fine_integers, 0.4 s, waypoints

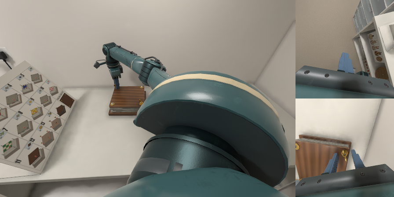R 516 -582 85, 1 0 -100, 75 -66 1, 41. L 428 251 203, 37 -1 -93, -1 -100 0, 0. Base. Head -64 40. Camera 66 -77 524, 33 -69 -64, -90 -43 0
51572,-58242,8530,28582,12828,116,4094,42828,25104,20267,30784,-70,5978,0,0,0,0,-11222,6989

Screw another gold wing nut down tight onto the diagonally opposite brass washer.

51538,-58178,8502,28611,12787,119,3394,42837,25102,20262,30785,-71,5977,0,-58,-31,-1,-11100,6996
